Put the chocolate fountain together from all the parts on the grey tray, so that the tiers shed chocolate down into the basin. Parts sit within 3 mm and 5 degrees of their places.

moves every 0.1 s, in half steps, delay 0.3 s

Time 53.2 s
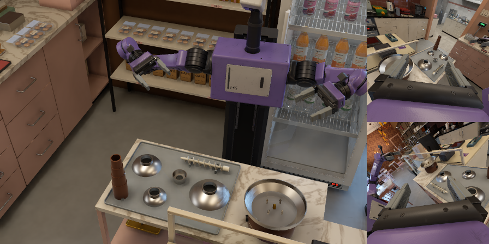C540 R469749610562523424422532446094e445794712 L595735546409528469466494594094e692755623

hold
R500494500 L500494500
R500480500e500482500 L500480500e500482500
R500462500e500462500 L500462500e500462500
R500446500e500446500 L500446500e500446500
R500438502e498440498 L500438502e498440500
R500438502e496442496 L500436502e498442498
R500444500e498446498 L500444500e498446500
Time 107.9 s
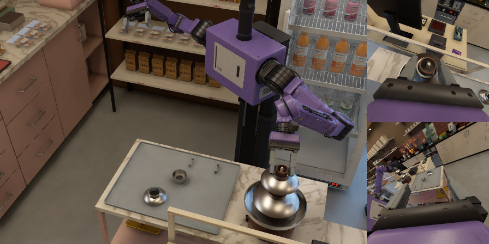C540 R441732687499523403406532508094e488777781 L571758491486560421401500517052e639773568

L500514502
L500514502
L500512502
L500512500
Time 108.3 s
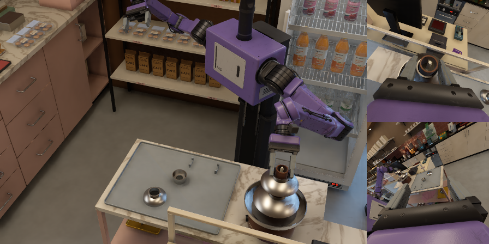C540 R441732687499523403406532508094e488777781 L571761491486560421401500517052e640774569

L500512500
L500514500
L500514500
L500514500
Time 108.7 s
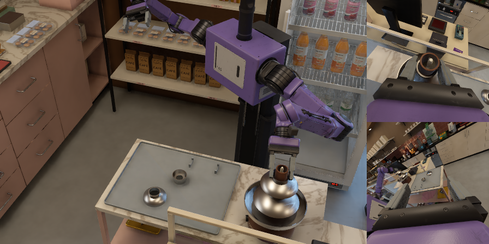C540 R441732687499523403406532508094e488777781 L571763491486560421401500517052e640776569

L500512500
L500512502
L500512502
L500514502
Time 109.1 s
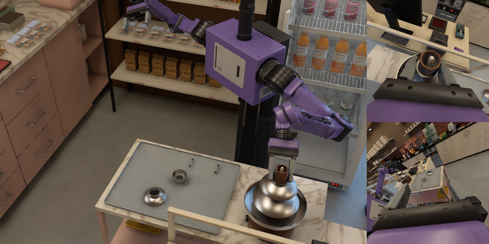C540 R441732687499523403406532508094e488777781 L571765491486560421401500517052e640777570

L500514500
L500514500
L500512500
L500510500
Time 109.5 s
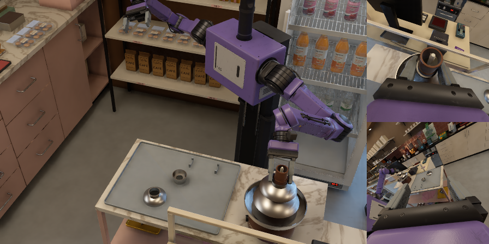C540 R441732687499523403406532508094e488777781 L571768492486560421401500517052e641778571

hold
hold
L500504500500500500500
hold
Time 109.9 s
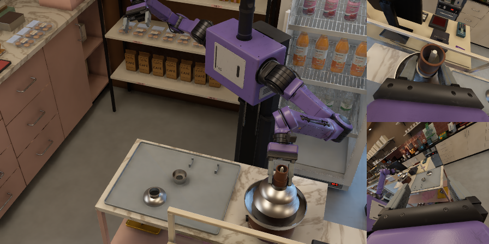C540 R441732687499523403406532508094e488777781 L571770491486559421401500517052e641779572

hold
L500500500
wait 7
L500500500500500500528
hold
hold
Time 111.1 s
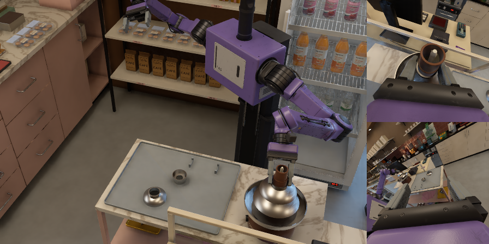C540 R441732687499523403406532508094e488777781 L571770491486559421401500517052e641779572

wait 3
L504496524
L507492550
L503486582
L494486602500504500500
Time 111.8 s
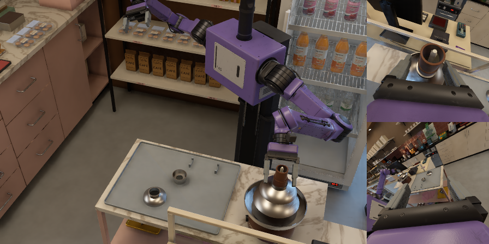C540 R441732687499523403406532508094e488777781 L571770492486559421401500517080e641779572

L461502601500510500500
L427520585500518500500
L399538568500522500500
L385546558502524500500
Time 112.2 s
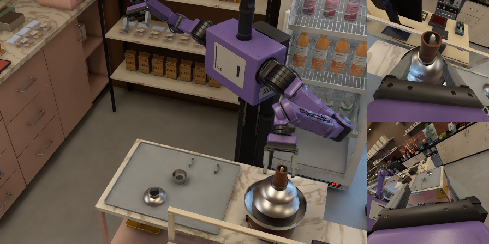C540 R441732687499523403406532508094e488777781 L571768505485559421402500518080e644782576

L381548554502526500500
L381548554500526500500
L381548554500526500500
L381548554500526502500
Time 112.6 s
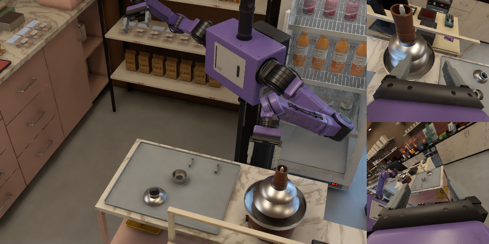C540 R441732687499523403406532508094e488777781 L554774517476559423404500530080e641777571

L381548552500526502500
L381548552500528502503
L383548550500528500500
L385550548500526500500
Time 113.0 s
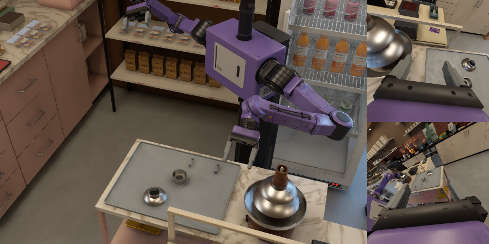C540 R441732687499523403406532508094e488777781 L537781524467559426409500541080e636768564

L383550544502526500500
L383550538502528502500
L380550530502528502500
L384548520502528502500
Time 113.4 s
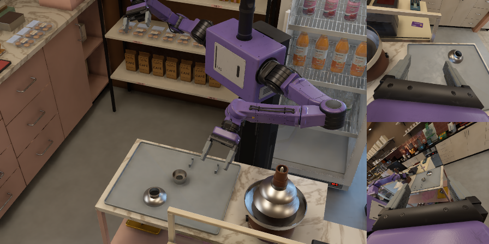C540 R441732687499523403406532508094e488777781 L517788532456558431416501554083e623745555

L386546506500526500500
L392544492500526500500
L396542478500524502500
L403540465500524502500
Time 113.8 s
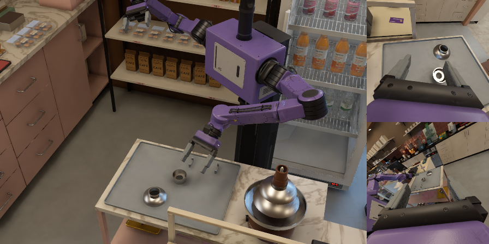C540 R441732687499523403406532508094e488777781 L495798538445558440426500567083e598733551

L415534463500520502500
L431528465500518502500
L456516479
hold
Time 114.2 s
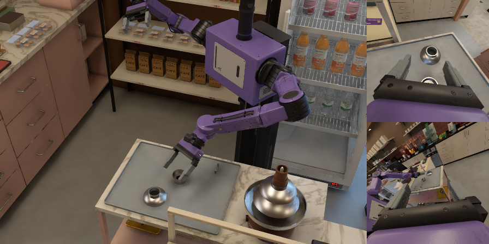C540 R441732687499523403406532508094e488777781 L478805534438558447435500576083e585736550

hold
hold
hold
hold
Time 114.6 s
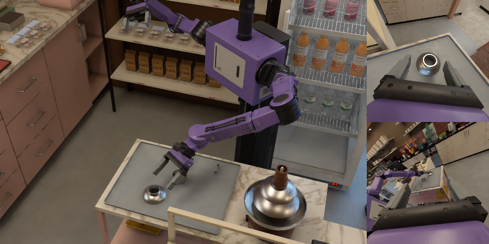C540 R441732687499523403406532508094e488777781 L471808530435558451440500580083e581738550

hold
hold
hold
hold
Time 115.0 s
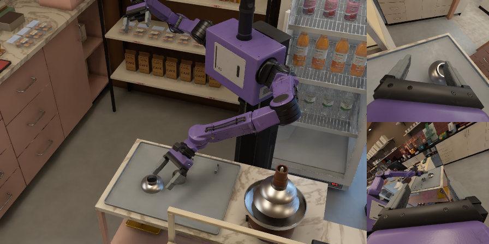C540 R441732687499523403406532508094e488777781 L471808530434558451440500580083e581738550

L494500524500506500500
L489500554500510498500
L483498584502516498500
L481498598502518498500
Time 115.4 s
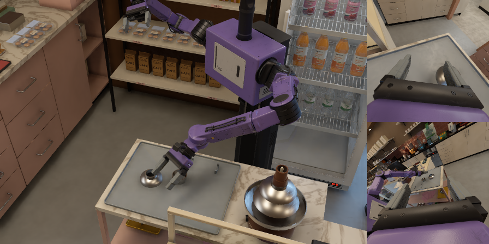C540 R441732687499523403406532508094e488777781 L471808531434558452441500581083e581738550

L483498596502518498500
L487500584500516498500
L491500554
hold
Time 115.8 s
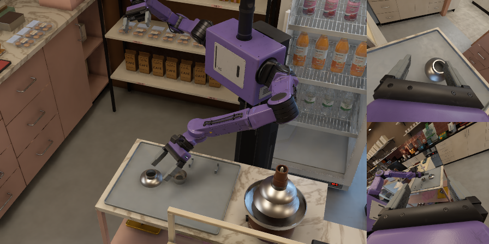C540 R441732687499523403406532508094e488777781 L468808544431559458448500585083e579737551

hold
hold
hold
L488514494500500500490
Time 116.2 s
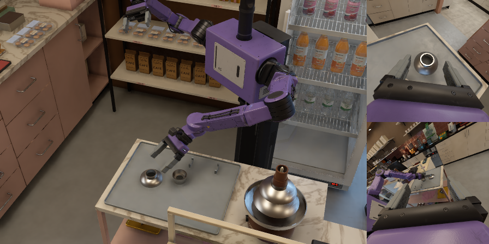C540 R441732687499523403406532508094e488777781 L466808553429559462453500588083e576735551

L476528486500500500484
L466538483
L462540481
L466538483
L472532484
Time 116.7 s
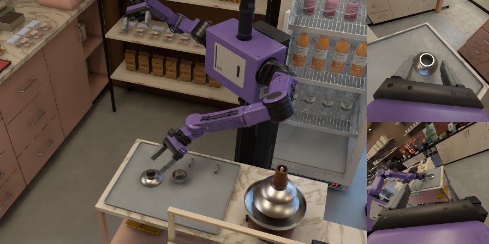C540 R441732687499523403406532508094e488777781 L464810551429559462453500588067e573738552

L482520490
L492510494500500500497
hold
L500500500
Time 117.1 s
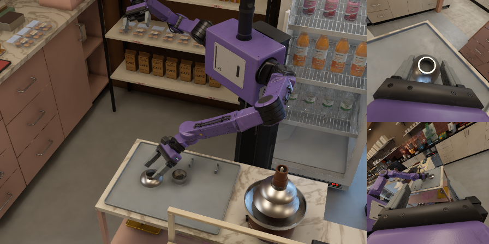C540 R441732687499523403406532508094e488777781 L458817548429559462453500588067e567742553

hold
hold
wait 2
L500500500500500500460
L500500500500500500460
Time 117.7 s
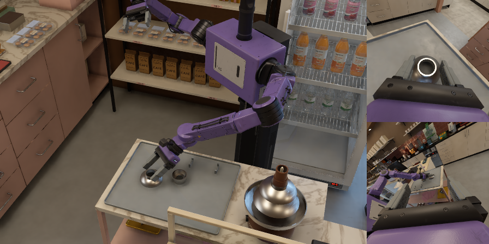C540 R441732687499523403406532508094e488777781 L458817548429559462453500588064e567742553

L500500500500500500460
L500500500500500500490
L500500500500500500490
L500500500500500500490
hold
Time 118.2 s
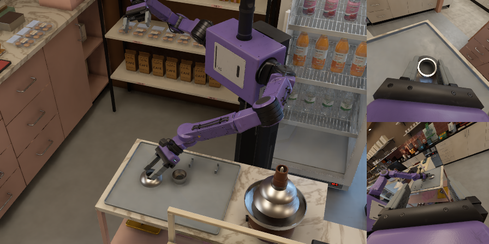C540 R441732687499523403406532508094e488777781 L458817548429559462453500588046e567742553

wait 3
L500474500
L504448498
L516416492500496502500
L536402483500492500500
L560398469500484500500
L579404457500478500500
L593410451500476500500
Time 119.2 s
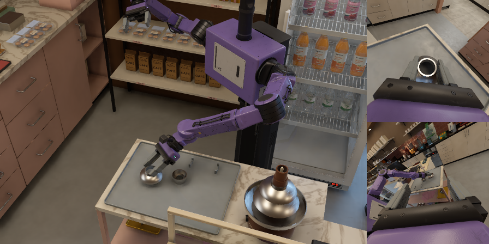C540 R441732687500523403406532508094e488777781 L459808547429559461452500588046e572735553

L597412449502474500500
L599414449502474500500
L599414449500472500500
L599414449500472498500
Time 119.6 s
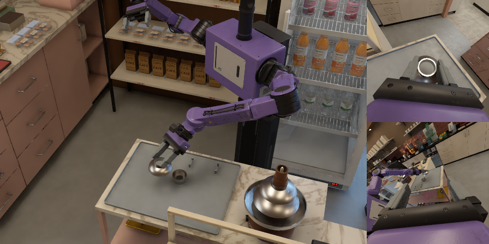C540 R441732687500522403406532508094e488777781 L470794542433559454444500583046e583729552

L599414449500472498500
L601414448500472498500
L601414448500472500500
L601414450500472500500e576534511
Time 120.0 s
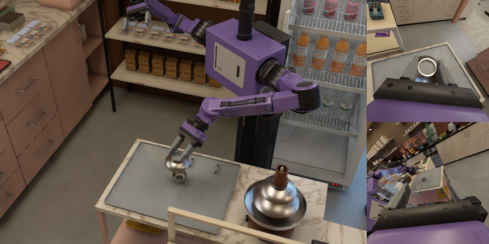C540 R441732687500522403406532508094e488777781 L489777532442559444430500572046e604726554

L601414450500472500500e564552505
L601416448500472498500e554560501
L603418446500472498500e542564499
L605422446500472498500e536556501
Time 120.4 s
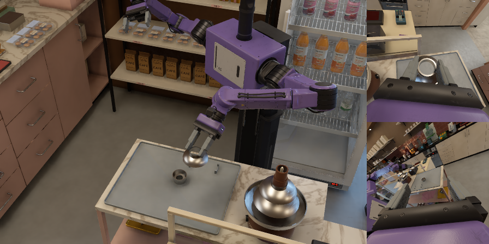C540 R441732687500522403406532508094e488777781 L503764524450559437421499562046e615729556

L607428444500472500500e534548505
L611432444500472500500e530540508
L613438444500472500500e526538508
L615448444500474498500
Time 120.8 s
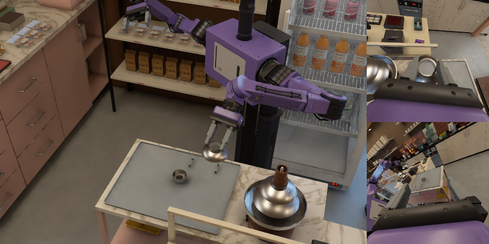C540 R441732687500523403406532508094e488777781 L522749515461559429412500548046e625742556

L615460442500474498500
L617474442500476500500
L619486442500478500500
L617500442500478500500
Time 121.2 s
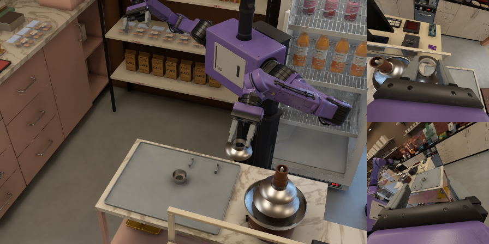C540 R441732687500523403406532508094e488777781 L539740507471559425407500536046e628747557

L611510446500480498500
L587528457500484498500
L562544471500488500500
L534554483
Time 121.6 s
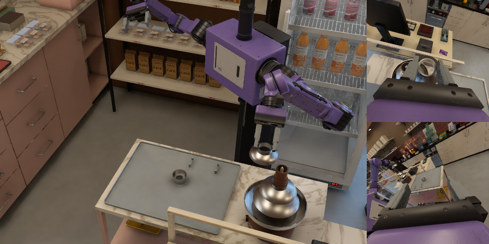C540 R441732687500523403406532508094e488777781 L560737496481559422403499523046e634757560

L516554494
L504538498
hold
hold
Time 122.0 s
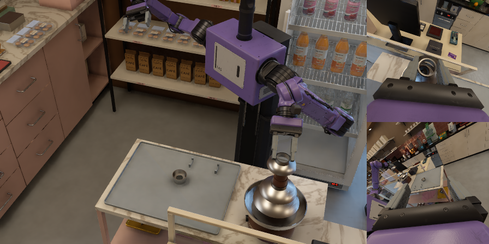C540 R441732687500523403406532508094e488777781 L570743492486559421401499517046e636764563

hold
hold
L502502500
L502506502
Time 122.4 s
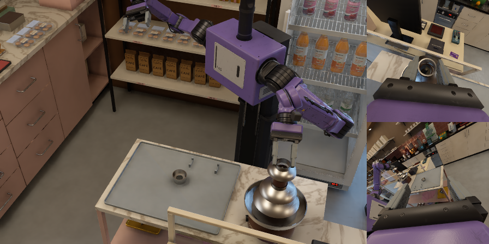C540 R441732687499523403406532508094e488777781 L571748491486559421401499516046e637767564

L502510502
L500512502
L500514500
L500514500e506502506
L500514500
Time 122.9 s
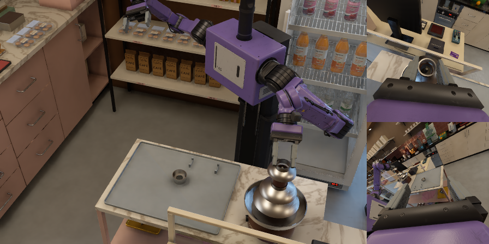C540 R441732687499523403406532508094e488777781 L571749491486559421401499516046e637768565

L500512500
L500514500
L500514500
L500514500
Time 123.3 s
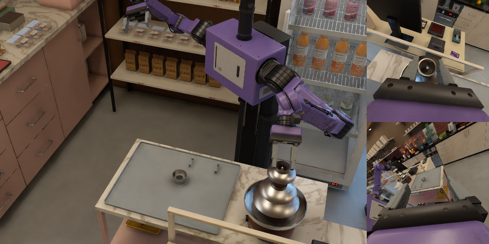C540 R441732687499523403406532508094e488777781 L571751491487559421401499516046e638769566

L500514500
L500514500
L500514500
L500514500
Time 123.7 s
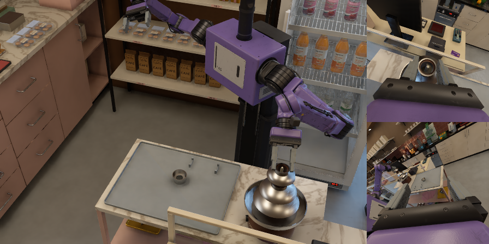C540 R441732687499523403406532508094e488777781 L571754491486559421401499516046e639770566

L500514500
L500514500
L500514500
L500514500
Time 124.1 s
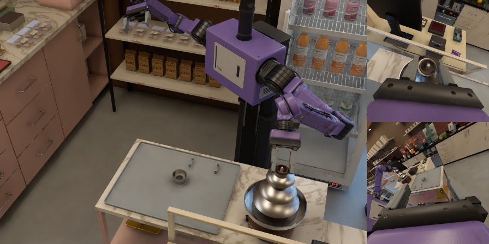C540 R441732687499523403406532508094e488777781 L571756491486559421401499516046e639771567

L500514500
L500512500
hold
hold
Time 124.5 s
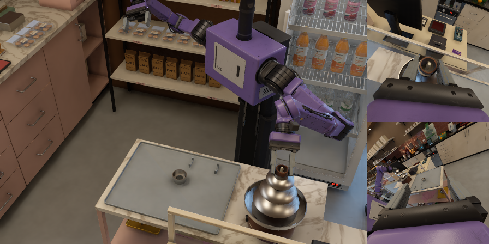C540 R441732687499523403406532508094e488777781 L571758491486559421401499516046e639773568

L500504500
hold
hold
L500500498500500500500
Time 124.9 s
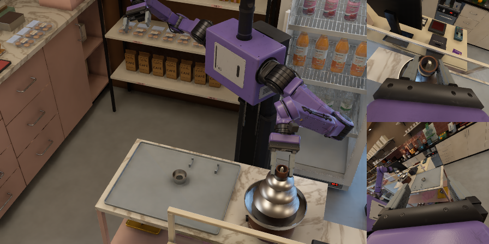C540 R441732687499522403406532508094e488777781 L571759491487559420401500516046e640774568

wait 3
L500500500500500500528
hold
hold
L500500500
hold
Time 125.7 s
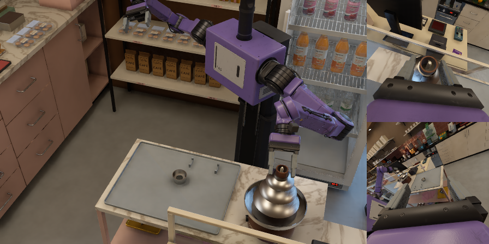C540 R441732687499523403406532508094e488777781 L571759491487559420401500516074e640773568

hold
L504496526
L507490554
L503486590500502500500
L490484610500506500504
L458496613502512498500
L424510603502520498508
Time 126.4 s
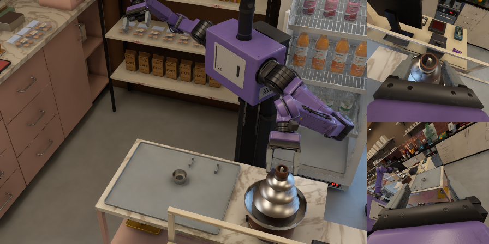C540 R441732687499523403406532508094e488777781 L571758496486559420401500517074e641775570

L399526590502526498500
L385532584502528498503
L381534580502530500500
L381534582502530500503
